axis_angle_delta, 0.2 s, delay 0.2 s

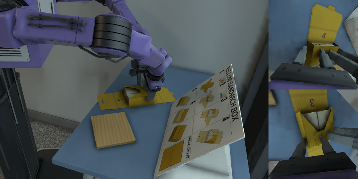R 514 -10 51, -7 38 -92, -17 91 38, 50. L 499 81 45, 7 -33 -94, 18 -92 34, 44. Base. Camera 349 -844 592, 10 84 -53, 99 -9 5

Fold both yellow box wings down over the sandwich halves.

right position: 0.6 -2.9 0.1; rotation: 0.98 0.19 0.00 10.6; gripper: 5.0
left position: -0.1 0.5 0.8; rotation: -0.98 -0.19 0.00 13.9
base: 0.0 0.0 0.0
